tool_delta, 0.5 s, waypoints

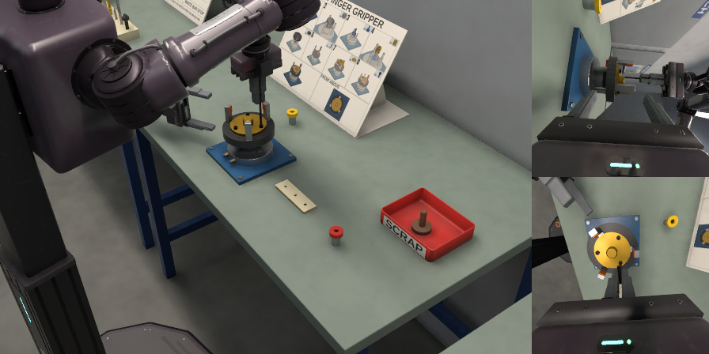R -52 780 1269, 0 100 0, 83 0 55, 4. L -185 856 1336, 89 0 -46, 0 -100 0, 86. Base. Camera 963, -3 63 78, 100 4 0

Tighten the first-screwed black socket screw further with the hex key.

R500502501500500529496 L500500500 B500500500
